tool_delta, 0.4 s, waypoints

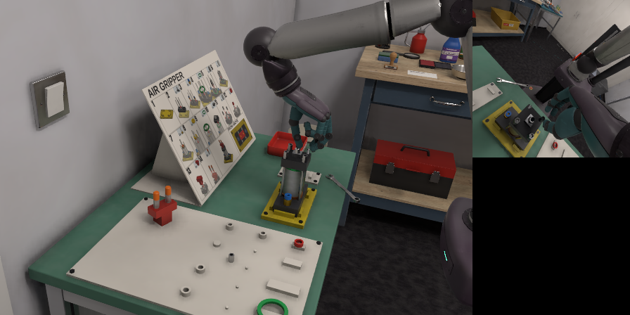R 180 412 890, 0 100 0, 100 0 -8, 14, tips 15 32 125, 23 61 126, 6 62 125, -10 40 66, -22 39 59. Base. Camera 588, 3 46 89, 100 -6 0

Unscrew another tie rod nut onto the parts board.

R500499527501499500501t500500500i500500500m500500500r500500500l500500500 B500500500
